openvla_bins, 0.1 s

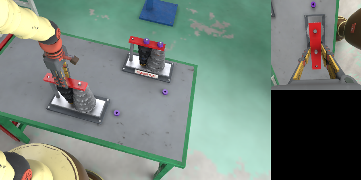R -315 -46 928, -7 53 84, -25 81 -53, 40. Base. Camera 1007, 7 -53 -85

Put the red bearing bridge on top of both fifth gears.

128 129 129 128 128 128 106 128 128 128
